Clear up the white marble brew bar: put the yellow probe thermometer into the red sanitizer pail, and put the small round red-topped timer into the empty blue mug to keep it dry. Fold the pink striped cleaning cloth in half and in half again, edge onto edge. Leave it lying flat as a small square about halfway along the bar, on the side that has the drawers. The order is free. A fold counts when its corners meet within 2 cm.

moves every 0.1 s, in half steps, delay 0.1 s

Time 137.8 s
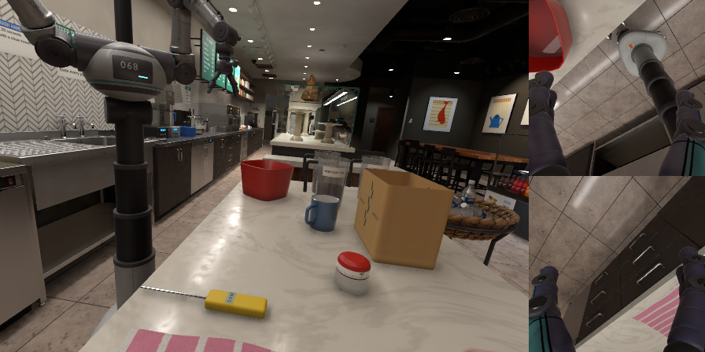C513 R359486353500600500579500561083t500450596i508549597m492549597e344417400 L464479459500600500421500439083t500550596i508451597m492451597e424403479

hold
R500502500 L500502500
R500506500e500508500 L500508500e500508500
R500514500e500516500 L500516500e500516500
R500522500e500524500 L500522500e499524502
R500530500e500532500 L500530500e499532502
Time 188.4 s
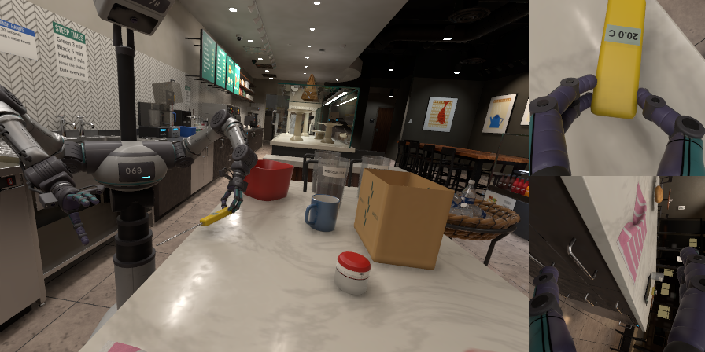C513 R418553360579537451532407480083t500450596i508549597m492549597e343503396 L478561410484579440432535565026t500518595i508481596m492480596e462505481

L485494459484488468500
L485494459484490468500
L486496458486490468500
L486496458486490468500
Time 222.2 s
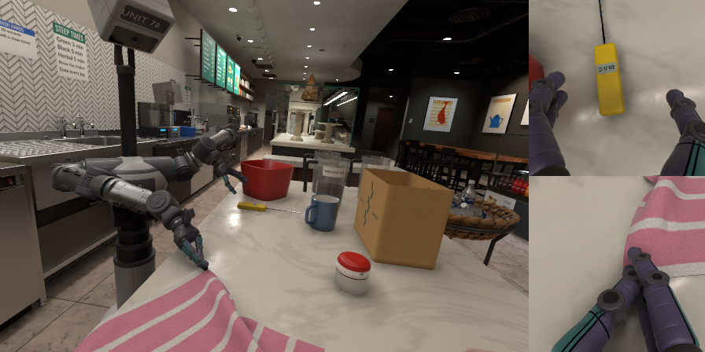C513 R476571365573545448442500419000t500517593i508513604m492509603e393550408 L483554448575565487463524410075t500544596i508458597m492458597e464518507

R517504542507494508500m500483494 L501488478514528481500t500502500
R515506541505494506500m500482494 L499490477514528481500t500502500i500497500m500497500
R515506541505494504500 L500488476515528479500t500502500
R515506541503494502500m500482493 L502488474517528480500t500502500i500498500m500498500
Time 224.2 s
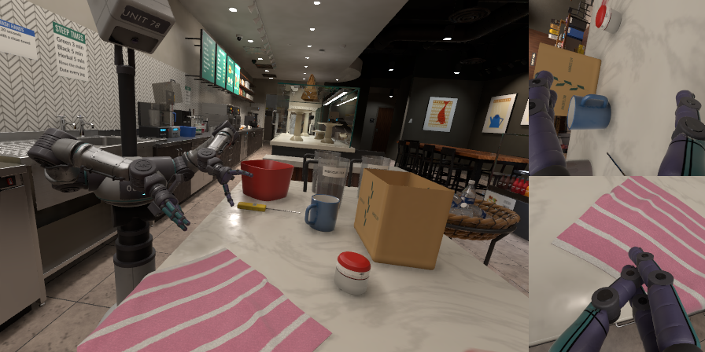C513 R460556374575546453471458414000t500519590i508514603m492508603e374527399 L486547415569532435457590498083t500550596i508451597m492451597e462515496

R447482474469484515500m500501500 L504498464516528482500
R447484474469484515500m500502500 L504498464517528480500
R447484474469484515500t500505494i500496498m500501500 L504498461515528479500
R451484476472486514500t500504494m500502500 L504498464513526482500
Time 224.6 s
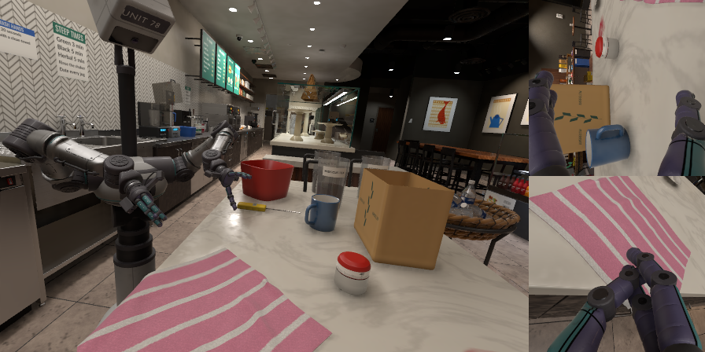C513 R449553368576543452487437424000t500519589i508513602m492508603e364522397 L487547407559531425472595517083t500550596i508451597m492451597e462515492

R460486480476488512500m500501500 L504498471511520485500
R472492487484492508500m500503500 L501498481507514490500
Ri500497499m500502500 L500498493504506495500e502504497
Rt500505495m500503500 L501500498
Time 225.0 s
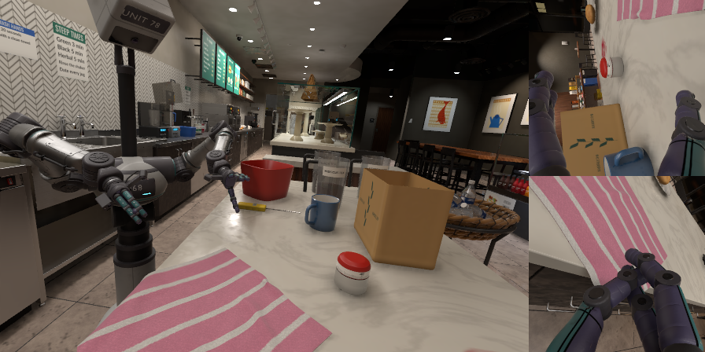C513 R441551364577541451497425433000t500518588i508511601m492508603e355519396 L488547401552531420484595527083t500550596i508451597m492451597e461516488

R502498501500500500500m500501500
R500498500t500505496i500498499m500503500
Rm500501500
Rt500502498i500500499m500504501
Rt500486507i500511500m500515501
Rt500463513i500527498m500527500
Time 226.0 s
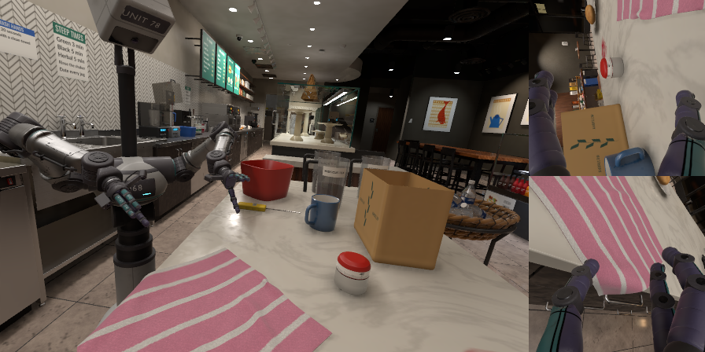C513 R441550364577541451497425433058t500471602i508542597m492537602e356519397 L488547401552531420484595527083t500550596i508451597m492451597e461516488

Ri500503500
Rt500497499i500500501m500507497
R503502492494500501500i500499501m500504498 L500502490500502500500
R513504479486500505500t500501500i500499501 L503506472498504499500
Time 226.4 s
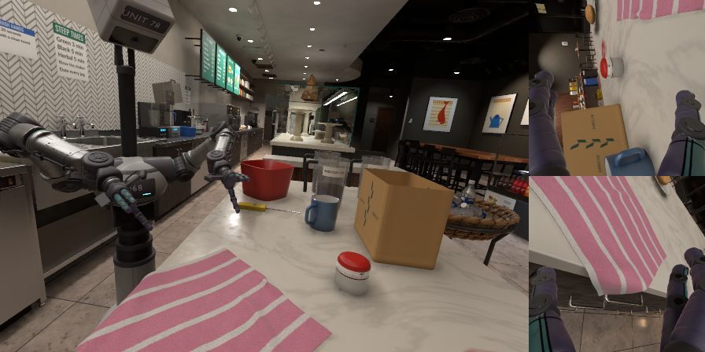C513 R441550364577541451497425433083t500448595i508551595m492547599e356519397 L488547401552531420484595527083t500550596i508451597m492451597e461516488

R522508464479502509500i500499501 L507512450497506498500
R527512450471504513500 L511518434495506496500
R530514442466504512500 L511520424492508497500
R531514441465504514500t500501501i500499501m500502498 L512520422492508497500
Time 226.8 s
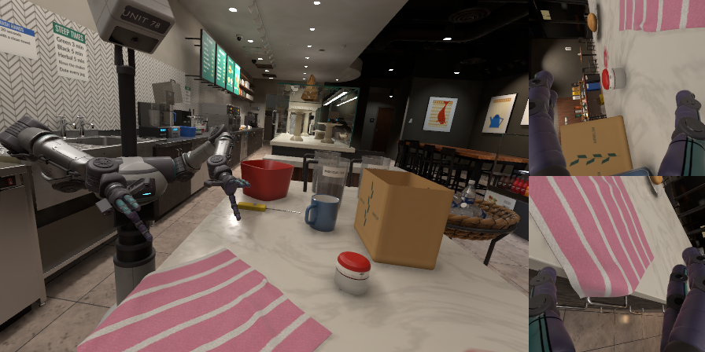C513 R446553355574536443502415448083t500449595i508550596m492547599e365523397 L490550389549528417487596525083t500550596i508451597m492451597e462522476

R532512442465504514500m500502498 L512520422494508495500
R532512442465504514500m500503498 L511520424494508495500
R530514445466504512500t500501500m500503498 L511520427494508498500
R525516452469504512500m500503498 L512522432494508498500
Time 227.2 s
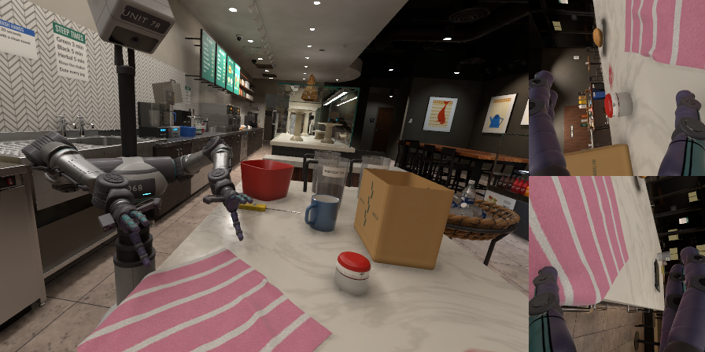C513 R452555344569529434509406468083t500450596i508550597m492546599e375530398 L492554375545523414490597521083t500550596i508451597m492451597e460531464

R518518466477504508500m500503498 L506520448495506496500
R510522483488502503500m500503498 L502522470497504498500
R503522492m500504498 L501522486
R502520497 L502522494
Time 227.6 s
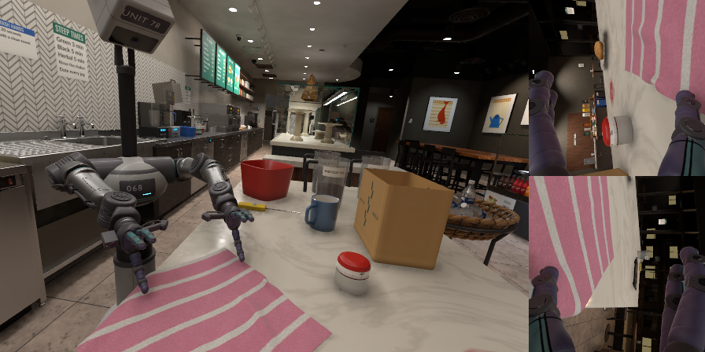C513 R457559337566521428514402484083t500450596i508549597m492546599e383541399 L494559364541520411493598519083t500550596i508451597m492451597e452544452

R501514498 L501514498
hold
Rt500497499
R500502500 Lt500505498
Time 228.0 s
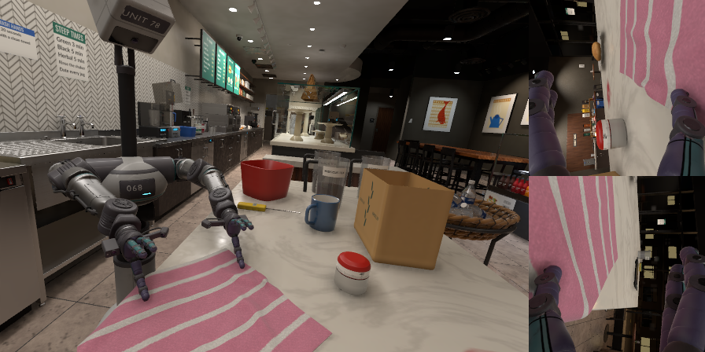C513 R457562336566521428514402485083t500453597i508549597m492546599e384544399 L494562363541520411493598519083t500546598i508451597m492451597e452547450

Rm500503498 Lt500505497
Rt500495498m500503498 Lt500506497
Rt500494498m500503498 Lt500507497
Rt500493497m500504497 Lt500507497
Rm500504498 Lt500508497
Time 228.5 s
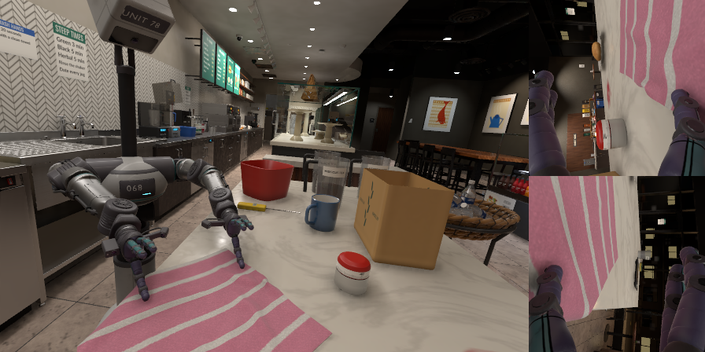C513 R457562336566521428514402485083t500453598i508549597m492546599e384544399 L494562363541520411493598519083t500547597i508451597m492451597e452547450

R500502500500498500500t500492496 L502504504500498500500t500508496
R502502501500496500500 L500506510500496500500t500509496
R506502502500492500500t500491496 L498502516502492501500t500510495
R509502504500488500500 L493500522502490501500t500512494e530476530
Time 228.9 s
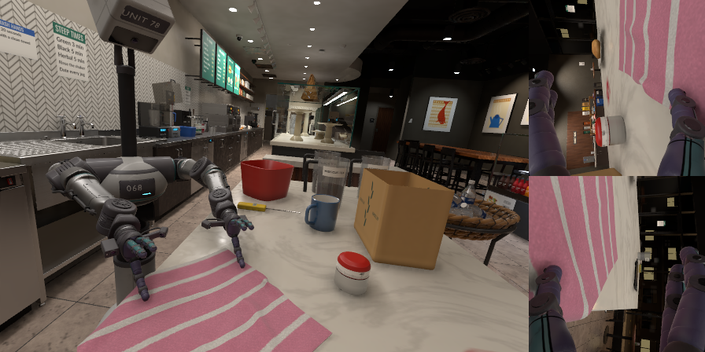C513 R457562337568520430514402485083t500452597i508549597m492546599e383544399 L494562365544520412492598518083t500546598i508451597m492451597e455545453

R510504507502486501500m500503498 L490500527503488500500t500512494e532478531
R510504510502486501500t500491495m500503498 L489500532502486501500t500513494e526476532
R510504510500486500500m500503498 L488500533502484501500t500513494
R510502510500486500500t500490494m500504497 L488502533502484501500t500513493
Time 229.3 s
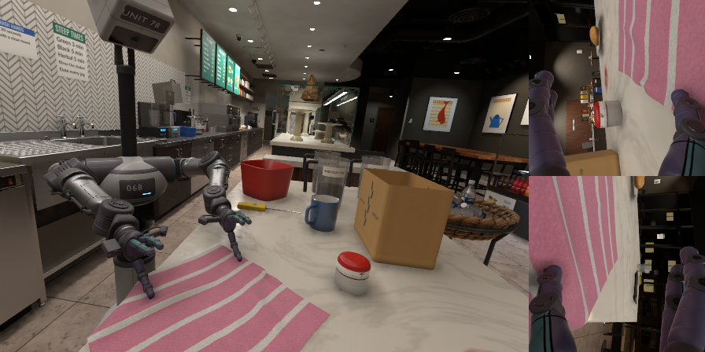C513 R459562338575521437516402487083t500453597i508549597m492546599e383545398 L492562371552521417489598518083t500547597i508451597m492451597e460540459

R511502513502484501500t500489494m500504497 L485502534504486501500t500513493
R511502515502484501500m500504497 L484502535504486501500t500514493
R511504515503484500500t500489495m500503498 L483502537503484502500t500514493
R513504517502482501500m500503498 L482504539503482502500t500514493
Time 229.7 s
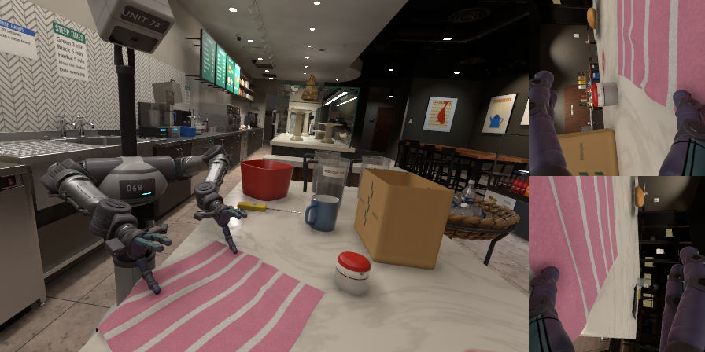C513 R461562341581521446518402488083t500451596i508549597m492546599e382545397 L488562378560523424487597519083t500548597i508451597m492451597e461535463

R513504519502482501500t500489495m500503498 L482504539503482502500
R513504522502482501500m500504497 L483504540503482502500t500515492
R513506522502482501500t500489494m500504498 L482504541503484502500
R513506522503484502500 L480504540503484502500t500515491
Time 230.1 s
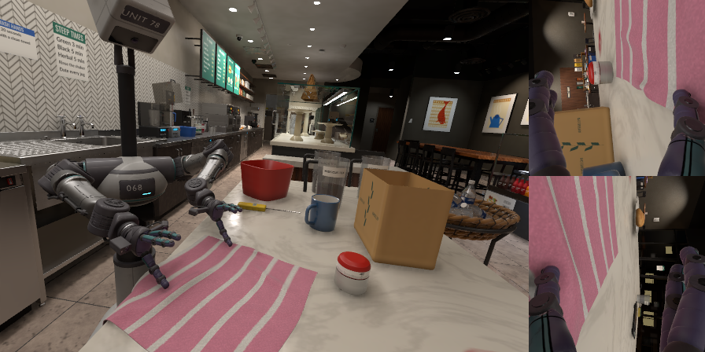C513 R463562345586522455520402490083t500451597i508549597m492546599e381545396 L485562385568525431484597518083t500548597i508451597m492451597e461532466

R514506525502484504500 L482506539503484502500t500515491e503490512
R513504527502484504500t500488493 L484504538502486504500t500516491
R513504529503486502500 L483504540504486505500
R510504530503486502500t500487493m500503498 L482504539505486504500t500516491
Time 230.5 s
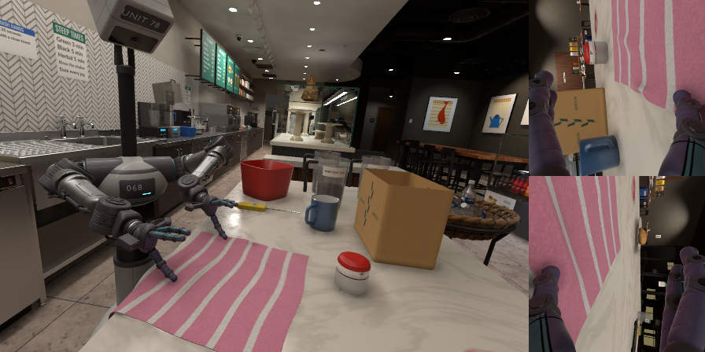C513 R465562351591525466523403491083t500451596i508549597m492546599e381544396 L481562394575527440479596518083t500548597i508451597m492451597e462528469

R509504531502486504500m500503498 L482504539503486502500t500517490
R509504531502488504500m500503498 L483506540503488502500
R511506533502490504500m500504498 L486506539503490502500
R509506531502490504500 L488506536504492505500
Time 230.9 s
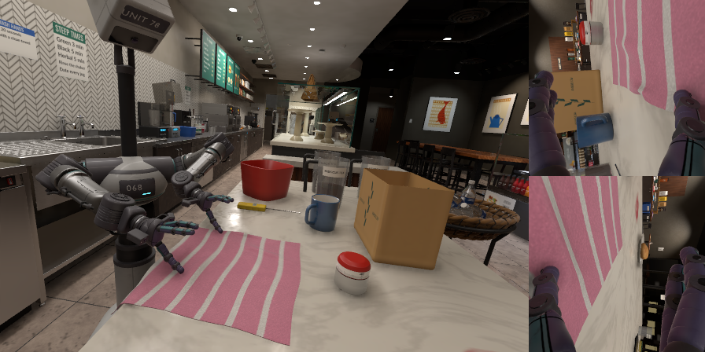C513 R467562357593527474526404492083t500451596i508549597m492546599e380541396 L477562402580529447476596517083t500548597i508451597m492451597e461525471

R508506533502492504500 L491506536504492505500t500517489
R505506534502494504500 L491506536503492502500t500518489
R505506534502494504500t500487492 L491504536503494502500
R505506531502494504500 L491504533503496502500
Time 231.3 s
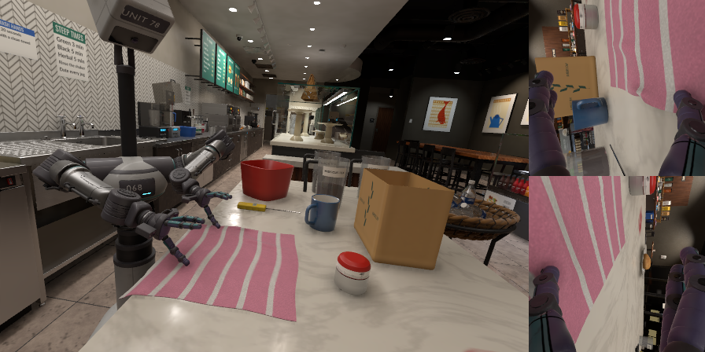C513 R468562364593530478529405493083t500451596i508549597m492546599e379538396 L475562409581532452473595517083t500549596i508451597m492451597e462523474

R504506532502494504500t500486492 L491506533503496502500t500518489
R502506531501496506500m500503498 L492506534503496502500
R500506527501498506500m500503498 L493506530
R500506524502498504500m500503498 L495506524502498501500t500519488e509504511
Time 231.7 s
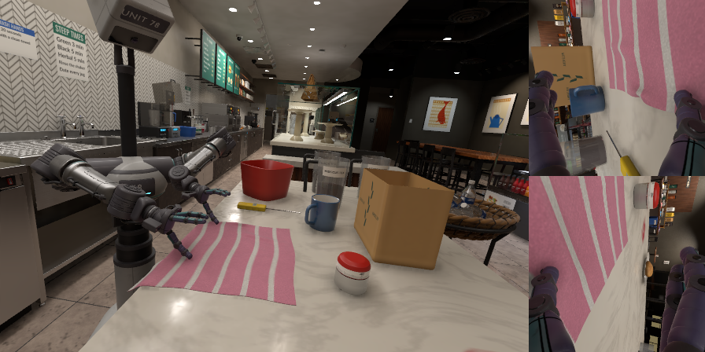C513 R468562369593533481532405494083t500451596i508549597m492546599e378536397 L473562414582534454471594517083t500549596i508451597m492451597e462522477

R500506517t500486492m500503498 L498506516
Rm500503498
Rm500504498
L500506503
hold
Lt500518488
Rt500486492
R496508502 L505506504
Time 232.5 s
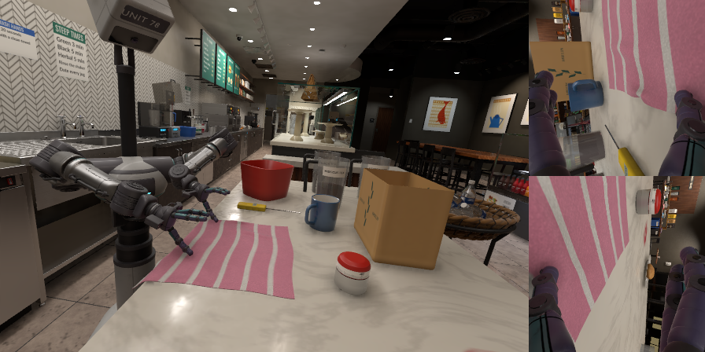C513 R467562372592534481533406494083t500450596i508549597m492546599e377533397 L472562417582534454471594517083t500549596i508451597m492451597e463522478

R490508503 L508506503502500501500t500517490
R486506502t500485491m500503498 L509506501t500516491
R486504502m500503498 L509504501t500515492
R492494501m500503498 L509496501t500513493
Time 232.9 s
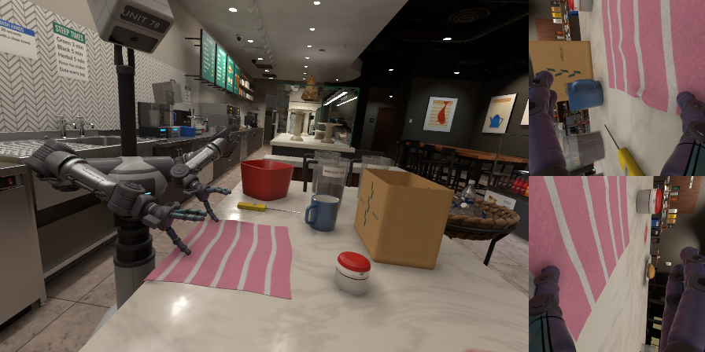C513 R465562372592534482533406493083t500451597i508549597m492546599e374533396 L473562417582535454470594517083t500551594i508451597m492451597e463522479

R497484500t500485491m500503498 L506486502t500511494
R500488500m500504497 L503488502t500509496
R500494500t500493495m500504497 Lt500504498
Rt500498499m500504498 Lt500499501
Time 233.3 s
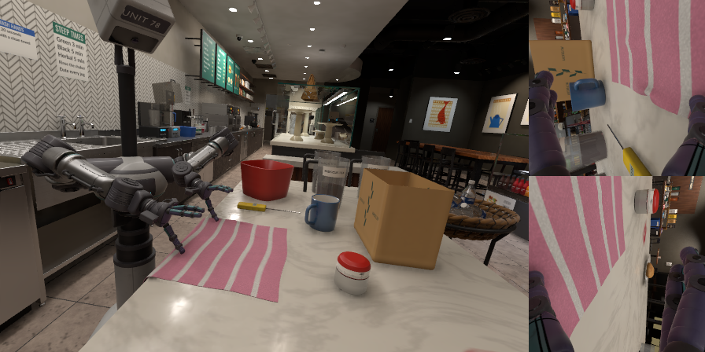C513 R464560372592534482533406493083t500440590i508549597m492546599e373531396 L474560417582535454470594518083t500559591i508451597m492451597e463521481

Rt500501501 Lt500497502
Rt500503502m500503498 Lt500495503
Rt500505503m500503498 L500496500t500493504
R499490502t500507504m500503498e500490500 L500488500t500494503e500490500
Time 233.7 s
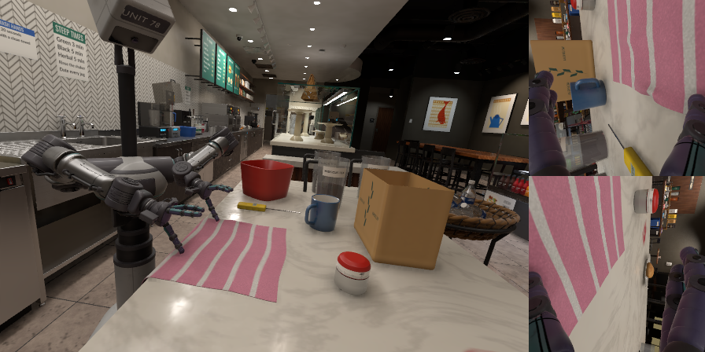C513 R464560372592534482533406493083t500441591i508549597m492546599e373531396 L474560417582535454470594518083t500556593i508451597m492451597e463521481

R499476502t500507504m500503498e500476500 L499476502t500495502e500476500
R500460500t500506503m500504498e500462500 L499462502e500462500
R500450500e500452503 L500452500e499454502
R500444500e501448506 L500446500e498452503
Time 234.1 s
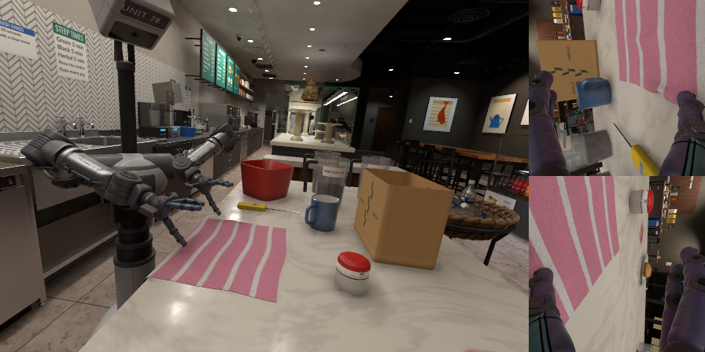C513 R464553372592534482533406493083t500448595i508549597m492546599e373523397 L474553417582535454470594518083t500550596i508451597m492451597e463514481

R500452500e500452503 L498452499e499456502
R500456500e502456501 L500454500e500458500
R500460500e500458500 L500458500e500458500
R499458502e498458499 L499460502e500458500
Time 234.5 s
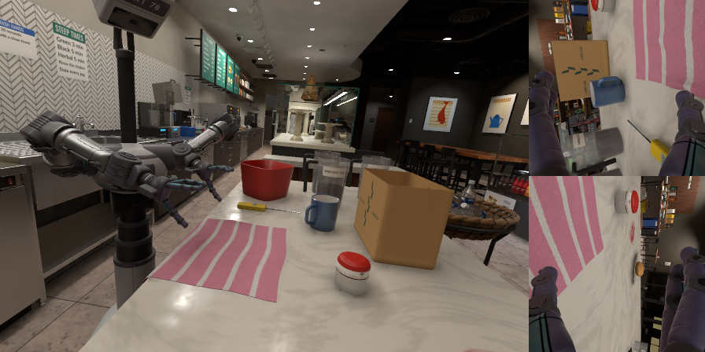C513 R464543372592534482533406493083t500450596i508549597m492546599e374513397 L474543417582535454470594518083t500550596i508451597m492451597e463504481

R499458502e498458499 L499460502e500458500
R500456500e500458500 L500458500e500458500
R500462500e500462497 L500462500e501460498
R500476500e499474494 L500474500e504468495
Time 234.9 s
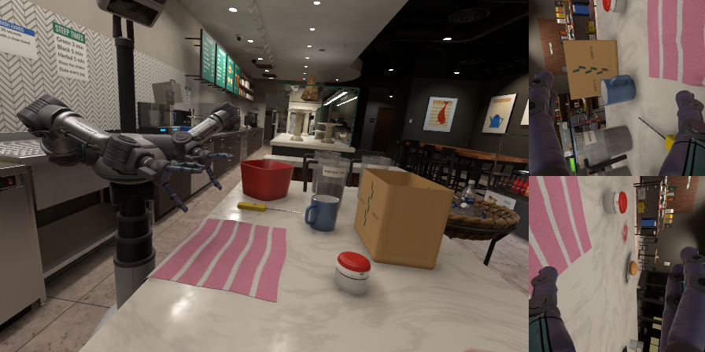C513 R464534372592534482533406493083t500450596i508549597m492546599e374504397 L474534417582535454470594518083t500550596i508451597m492451597e463495481

hold
hold
hold
hold
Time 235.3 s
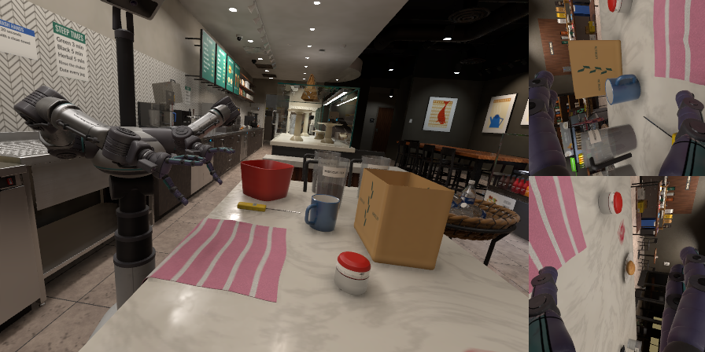C513 R464532372592534482533406493083t500450596i508549597m492546599e373503396 L474532417582535454470594518083t500550596i508451597m492451597e463494481

hold
R480512493 L479512502
R461526486 L458528504
R442538478 L442540505
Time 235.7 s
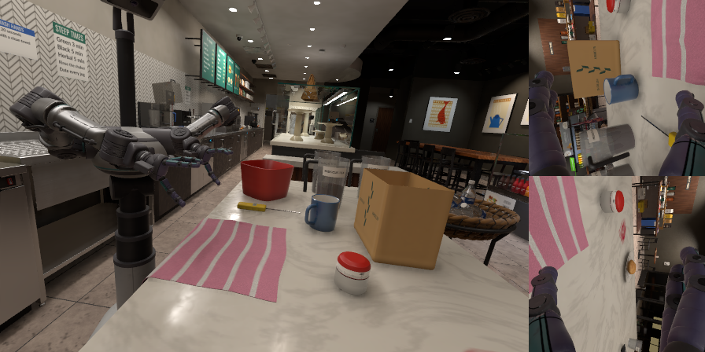C513 R460535371592534482533406493083t500450596i508549597m492546599e369505393 L470535417582535454470594518083t500550596i508451597m492451597e462494478

R436544476t500502500i500499500m500502498 L436546506t500499500i500502500m500501500
R441546476t500505502i500496501m500500499 L441548506500496503500
R452546477500498503500t500501500i500499500m500502498 L450546503500490507500t500498500m500502500
R464548478500496503500t500503501i500498501m500501498 L462548502499484512500t500497500e471518449
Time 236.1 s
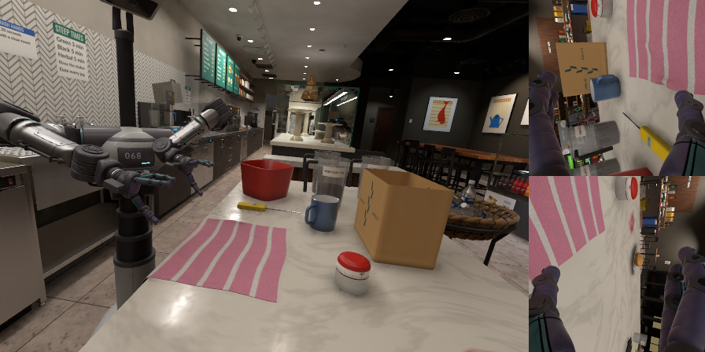C513 R448545365592534482534406493081t500453597i508547597m492544600e357513386 L458545418583537457467593517083t500549596i508453597m492452597e457498466

R470550480500494503500t500511503i500492503m500496500 L469550502501482513500t500491503i500506502m500506502e463512453
R474550481500494503500t500500499i500500499m500503497 L474550501499480514500t500499500i500501500m500501500e461510459
R479548482500494503500t500501499i500498499m500501497 L477548501499480514500t500497500i500504500m500504500e469516465
R482552484500494503500t500499498 L480552500499480514500t500498499e478526466
